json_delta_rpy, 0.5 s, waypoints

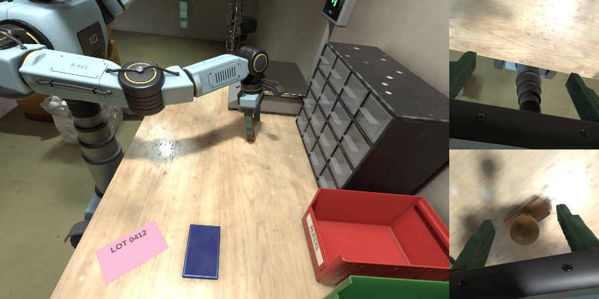R 635 -118 53, 20 -7 -98, -34 -94 0, 76. L 382 119 287, -1 -1 -100, 0 -100 1, 110. Camera 517 -721 484, 4 73 -68, 100 3 9

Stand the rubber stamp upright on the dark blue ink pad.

{"right": {"position": {"x": 1.2, "y": 0.1, "z": -9.6}, "rotation": {"roll": 0.0, "pitch": -0.1, "yaw": 0.0}}, "left": {"position": {"x": 0.0, "y": 0.0, "z": 0.3}}}
